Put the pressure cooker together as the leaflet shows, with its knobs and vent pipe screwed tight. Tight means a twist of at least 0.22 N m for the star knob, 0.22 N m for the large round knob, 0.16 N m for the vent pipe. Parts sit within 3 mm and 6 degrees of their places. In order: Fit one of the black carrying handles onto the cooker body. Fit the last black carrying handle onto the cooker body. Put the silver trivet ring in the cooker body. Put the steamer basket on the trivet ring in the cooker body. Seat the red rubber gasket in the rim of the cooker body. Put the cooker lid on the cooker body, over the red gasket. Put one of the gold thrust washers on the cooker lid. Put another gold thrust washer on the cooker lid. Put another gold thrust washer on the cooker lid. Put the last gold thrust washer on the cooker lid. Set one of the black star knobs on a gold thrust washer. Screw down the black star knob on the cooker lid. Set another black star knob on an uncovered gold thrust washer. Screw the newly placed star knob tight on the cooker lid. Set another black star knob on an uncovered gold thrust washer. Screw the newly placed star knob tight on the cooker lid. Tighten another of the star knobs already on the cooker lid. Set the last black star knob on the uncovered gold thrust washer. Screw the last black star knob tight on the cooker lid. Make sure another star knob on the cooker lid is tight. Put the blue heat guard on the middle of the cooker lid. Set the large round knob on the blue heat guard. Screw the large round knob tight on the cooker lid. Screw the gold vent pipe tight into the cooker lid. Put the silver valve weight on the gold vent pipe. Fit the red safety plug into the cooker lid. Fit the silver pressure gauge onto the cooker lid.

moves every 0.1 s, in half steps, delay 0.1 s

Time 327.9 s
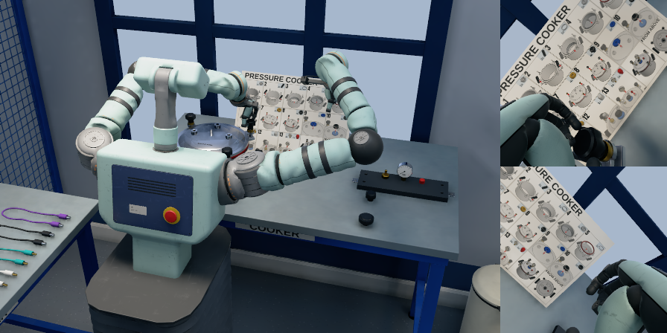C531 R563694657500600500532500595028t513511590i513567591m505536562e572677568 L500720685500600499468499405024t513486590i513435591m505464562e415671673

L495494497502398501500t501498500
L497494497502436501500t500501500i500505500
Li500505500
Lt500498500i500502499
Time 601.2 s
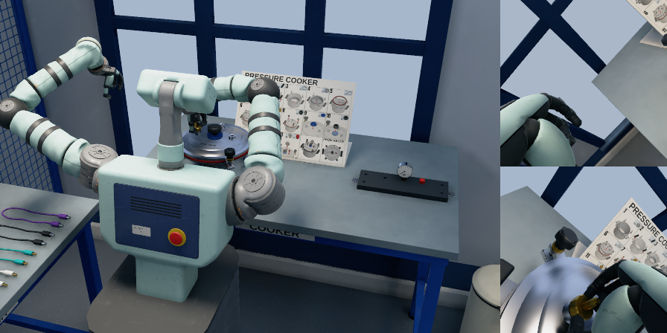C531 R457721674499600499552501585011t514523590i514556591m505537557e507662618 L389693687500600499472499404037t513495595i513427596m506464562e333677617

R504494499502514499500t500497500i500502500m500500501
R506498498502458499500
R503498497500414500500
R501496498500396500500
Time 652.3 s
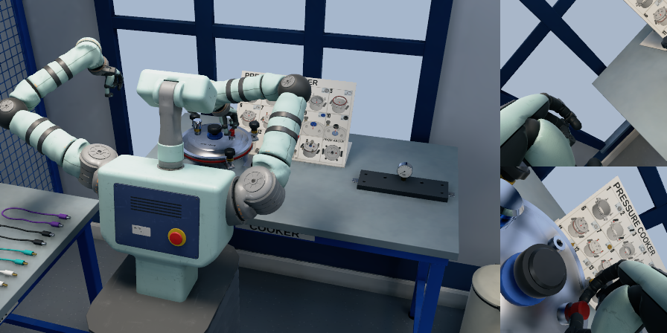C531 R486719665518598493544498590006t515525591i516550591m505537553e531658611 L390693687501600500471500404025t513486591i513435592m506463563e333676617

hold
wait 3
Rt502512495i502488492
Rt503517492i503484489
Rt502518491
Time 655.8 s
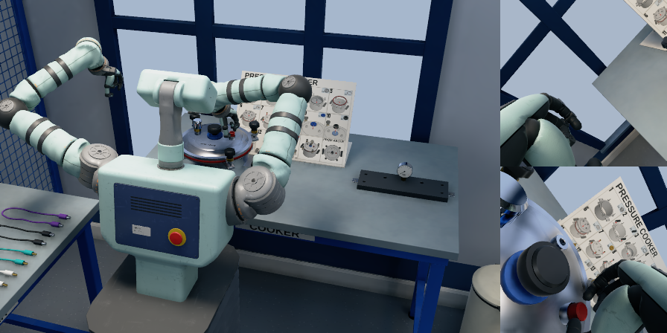C531 R486720666519598493542498591015t514519591i514558592m505536559e532658611 L390693687501600500471500404025t513486591i513435592m506463563e333676617

R501470498
R501450498
R501438498
R501446498
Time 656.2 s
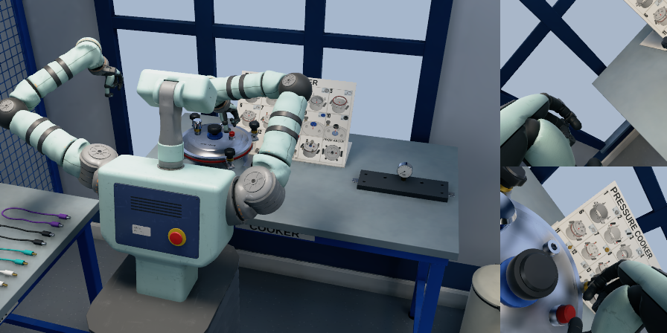C531 R486714666519598493542499591014t514520590i514558592m505537562e531656609 L390693687501600500471500404025t513486591i513435592m506463563e333676617

R501462498
R503480497
hold
hold
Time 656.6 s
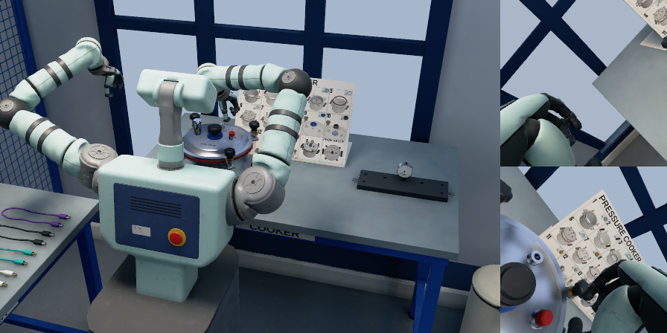C531 R486706665519598493542499591014t514520590i514558592m505537562e531652607 L389693687501600500471500404025t513486591i513435592m506463563e333676617

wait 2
Rt500498503i500503504m500500504
Rt500490511i500513512m499501518
Rt501478513i501524512m498519535
Rt500475509i503523507m498547537
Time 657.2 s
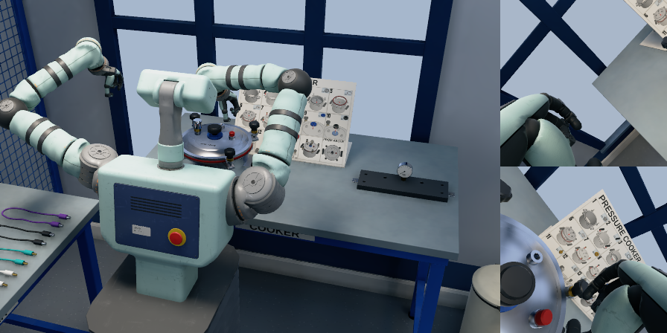C531 R486706665519598493542498591020t514517595i514564598m505536569e531652607 L390693687501600500471500404025t513486591i513435592m506463563e333676617

Rt499480503i504516501m499545523
Rt498490499m500531507
Rt499495499m500515500
hold
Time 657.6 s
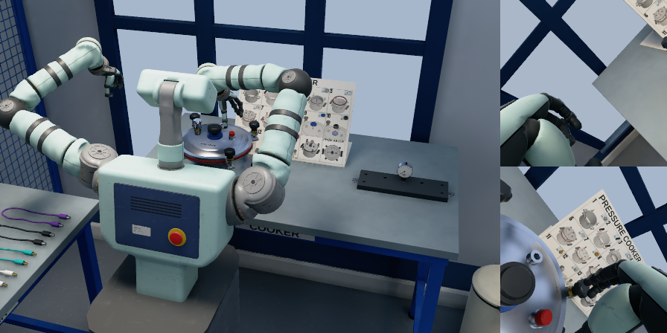C531 R486706665519598493542498591081t513491604i517589604m503582606e531652607 L390693687501600500471500404025t513486591i513435592m506463563e333676617

R503498497t500504501i500498501m500498499
R516500497501498502500t500510501i500492501m500490499
R534504496t500512501i500489501m500489500
R563510494502498501500t500512500i500488500m500488500
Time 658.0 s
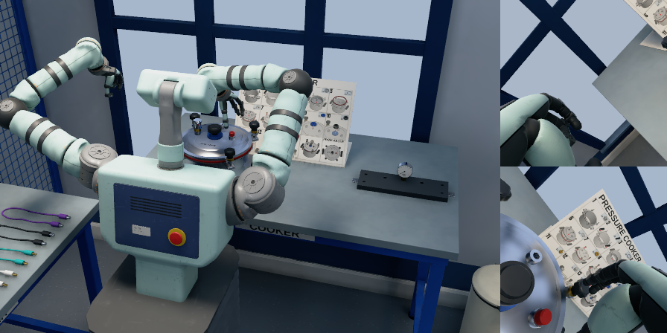C531 R487706665518598493542499591077t513495604i518585605m503583605e533653606 L389693687501600500471500404025t513486591i513435592m506463563e333676617

R588514493503498503500t499511500i500489500m500488500
R600516493501498504500t499512500i500489500m500488500
R605516494501498504500t500506500i500490500m500495500
R605514494501496504500t500504500i500496500m500496500e582546459
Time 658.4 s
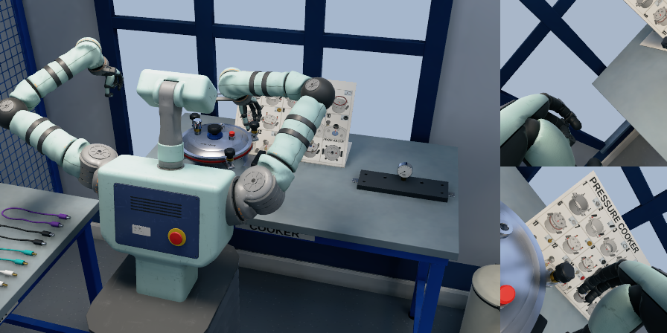C531 R504710665516599495540498591047t512509605i517570606m503568605e548658601 L390693687501600500471500404025t513486591i513435592m506463563e333676617

R603512494501496504500t500503500i500497500
R603512494501498504500t500506499i500495499m500497499
R604510492501498504500t500501500i500498500m500499500
R604508492501498504500t501506499i500496499m500498500
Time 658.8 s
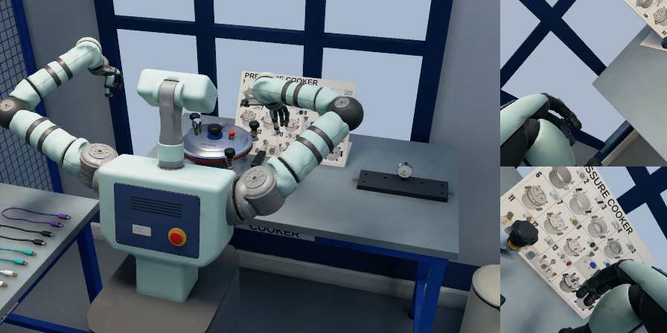C531 R527713664513599496538499593037t512515605i517563605m503564605e565667590 L390693687501600500471500404025t513486591i513435592m506463563e333676616

R605508494501498502500t500499500i500501500m500500501
R605510494501496502500
R603516494501496504500
R603518494503498503500
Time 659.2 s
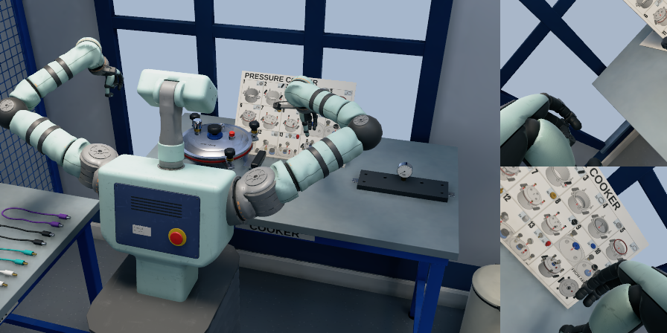C531 R550716663510599497536499593034t513516604i517562605m503564605e575674577 L390693687501600500471500404025t513486591i513435592m506463563e333676617

R603522494503498503500
R600524493501496504500
R598526494501496504500
R598528494501498504500
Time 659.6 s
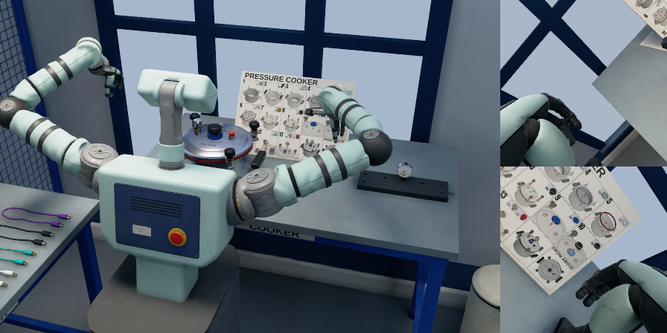C531 R573721662507600498533500594036t513515604i517563605m503564606e579679568 L390693687501600500471500404025t513486591i513435592m506463563e333676617

R598528494503498503500
R598526494503496503500
R601526495e502516512
R601524495501498502500
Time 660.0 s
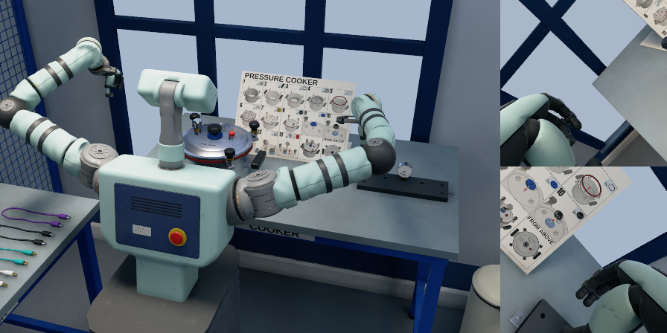C531 R595728662503600499531500595036t513515604i517563605m503564606e581684566 L390693687501600500471500404025t513486591i513435592m506463563e333676617

R599520496501498504500
R596518494503496503500
R590516494
R566512497500498500500
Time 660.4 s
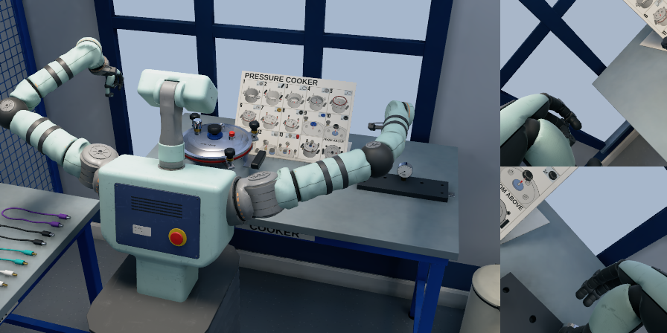C531 R618733661500600500529500596036t513515604i517563605m503564606e581689572 L390693687501600500471500404025t513486591i513435592m506463563e333676617

R539508499
R516500499502500499500
hold
R497496497
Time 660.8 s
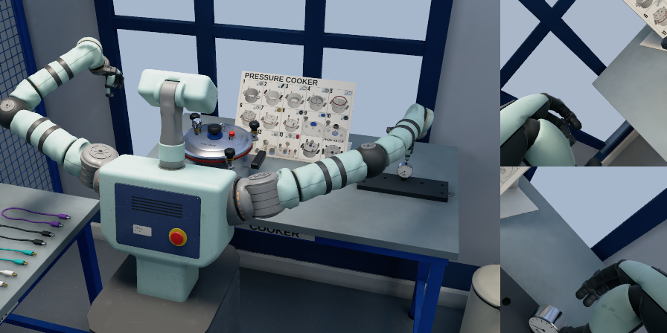C531 R628736660499600501528500596036t513515604i517563605m503564606e579694579 L390693687501600500471500404025t513486591i513435592m506463563e333676617

hold
R498500499
R496512499498500499500
R494528500
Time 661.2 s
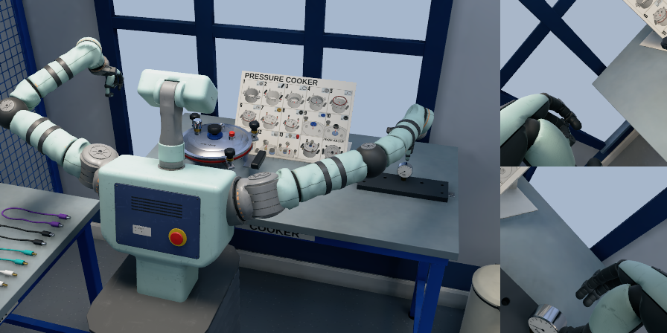C531 R628736660500600501528499596036t513515604i517563605m503564606e579694579 L390693687501600500471500404025t513486591i513435592m506463563e333676617

R493540498
R495542497
R497534497
R499522496t500503500i500498500m500496499
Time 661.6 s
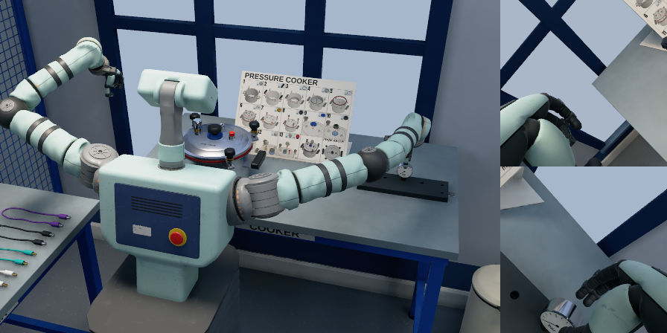C531 R628745661500600500528500596036t513515604i517563605m503564606e580697579 L390693687501600500471500404025t513486591i513435592m506463563e333676617

R499510498t500505500i500496500m500494499
Ri500496500m500495500
R497498497t500504500i500496500m500496500
Rt500504500i500496500m500496500
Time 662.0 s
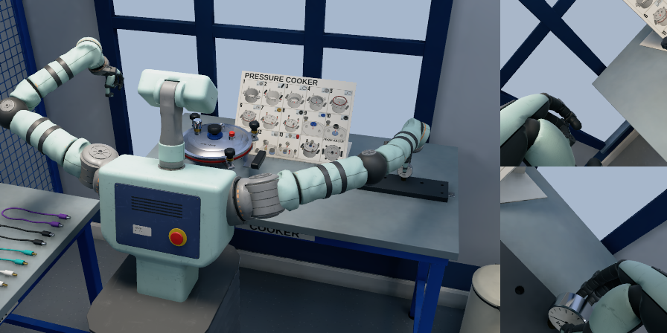C531 R628748661500600500528500596028t513519604i517560605m503559605e580699579 L390693687501600500471500404025t513486591i513435592m506463563e333676617

Ri500496500m500495500
Rt500504500i500496500m500495500
Rt500504500i500496500m500495500
Rt500502500i500496500m501500500
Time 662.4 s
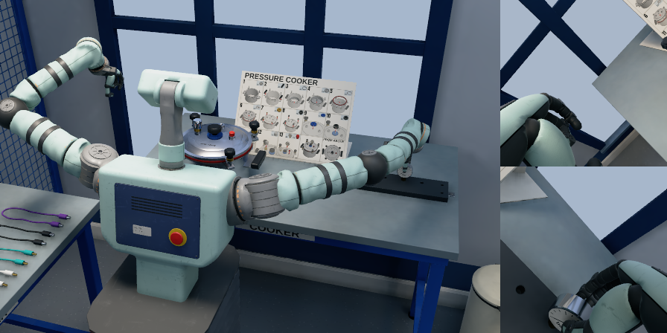C531 R628748660500600500528500596019t513522604i517555605m503554605e580699579 L390693687501600500471500404025t513486591i513435592m506463563e333676617

Rt500499500i500496500m500501500
Rt500508498i500496499m500497499
Rt501517495i500492497m500493498
Rt502523492i500488495m500492497
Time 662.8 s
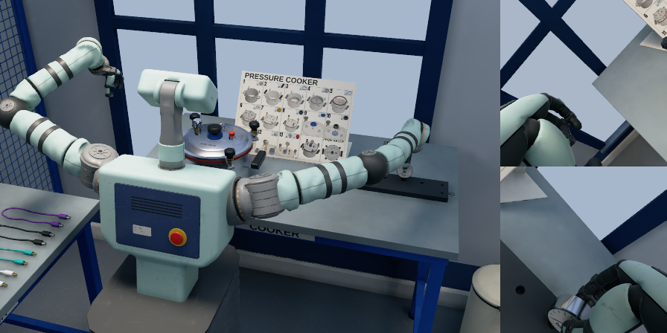C531 R628748660500600500528500596018t513522605i517552606m504554605e580699579 L390693687501600500471500404025t513486591i513435592m506463563e333676617

hold
Ri499487495m500491496
R495496497
hold
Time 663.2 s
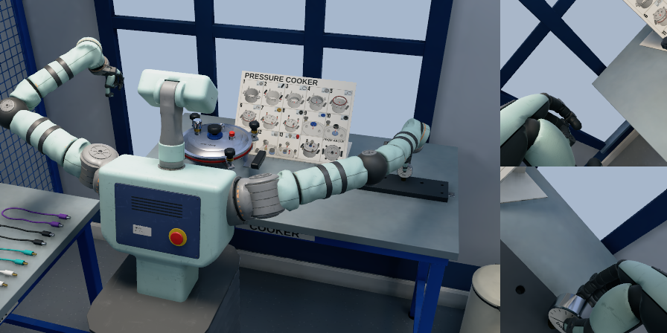C531 R628748660500600500528500596015t513525604i518552605m503552605e580699579 L390693687501600500471500404025t513486591i513435592m506463563e333676617

R497494497
hold
hold
hold
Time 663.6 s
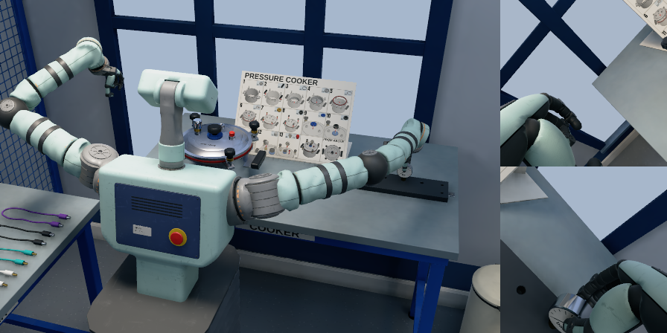C531 R627748660500600500528500596015t513525604i518552605m503552605e580699578 L390693687501600500471500404025t513486591i513435592m506463563e333676617

R497480497
R493464498
R479456500e498472494
R459452504
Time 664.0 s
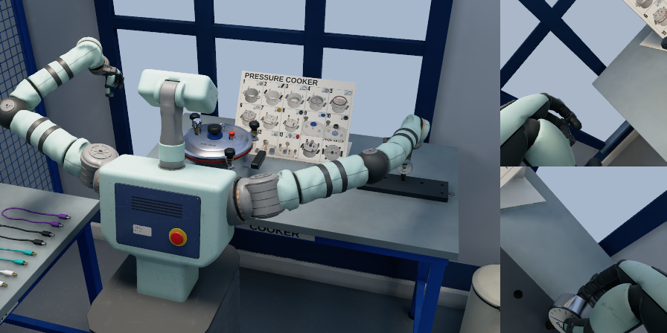C531 R626744660500600500528500596015t513525604i518552605m503552605e580697578 L390693687501600500471500404025t513486591i513435592m506463563e333676617

R431458508500502500500
R407466511
R396468514
R396466514
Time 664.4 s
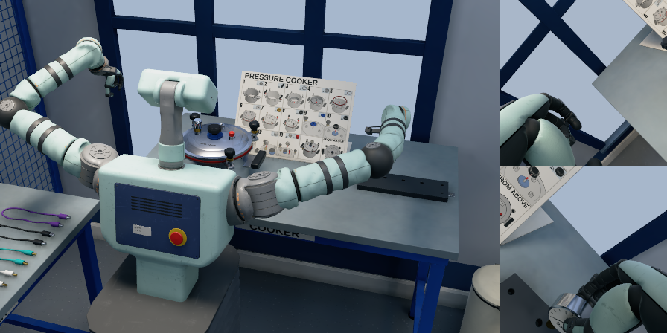C531 R610736663501600500529500596014t513525604i518552605m503552605e581689571 L390693687501600500471500404025t513486591i513435592m506463563e333676616

R396460514
R398456516
R402452515e489474514
R402448515e487472519
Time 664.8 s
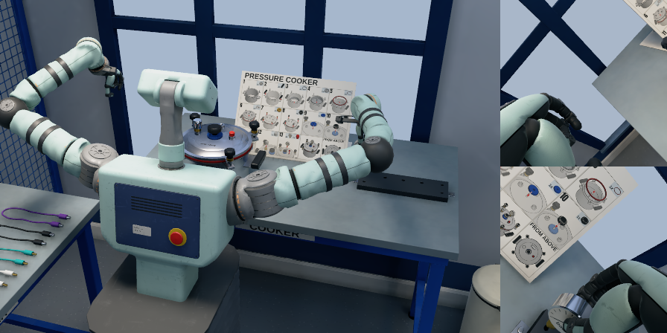C531 R588728667501600500529500596014t513525604i518552605m503552605e580684569 L390693687501600500471500404025t513486591i513435592m506463563e333676617

R403444512
R405444512
R406444513
R406446513
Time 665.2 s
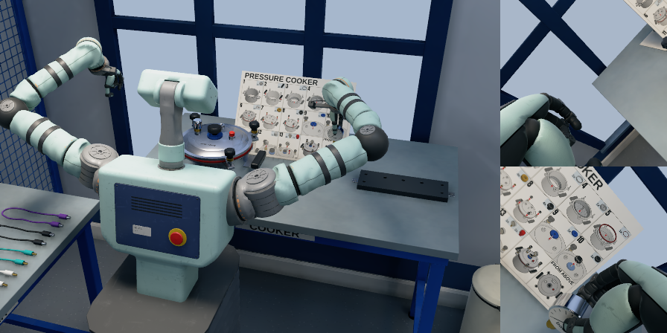C531 R567717670501600500529500596014t513525604i518552605m503552605e578678574 L390693687501600500471500404025t513486591i513435592m506463563e333676617

R404448514
R402450515
R402452513e462466547
R402454513e455462547
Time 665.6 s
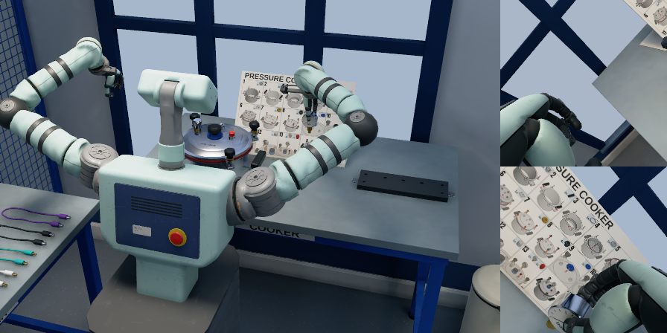C531 R546706673500600500529500596014t513525604i518552605m503552605e572672582 L390693687501600500471500404025t513486591i513435592m506463563e333676617

R402458513500502500500
R400462513
R398470514
R398478514
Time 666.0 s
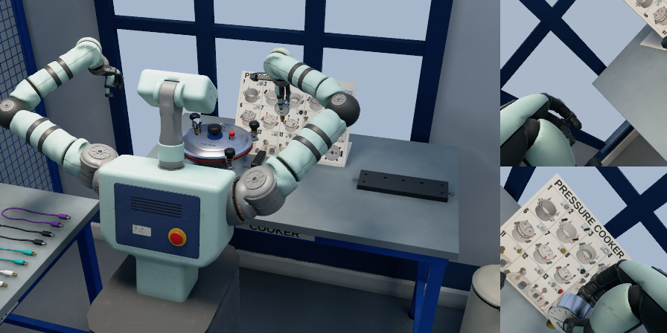C531 R523698677501600499530500595014t513525604i518552605m503552605e561664592 L390693687501600500472500404025t513486591i513435592m506463563e333676617

R395486512
R395494512
R396504514502500501500
R398512514
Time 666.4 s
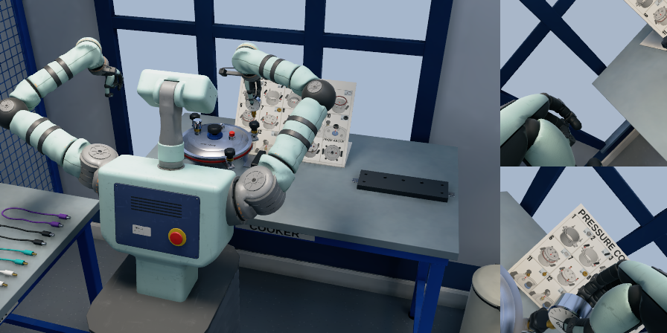C531 R500696681501600499530501595014t513525604i518552605m503552605e547659603 L390693687501600500472500404025t513486591i513435592m506463563e333676617

R402520513
R409524510
R431518508
R457510502
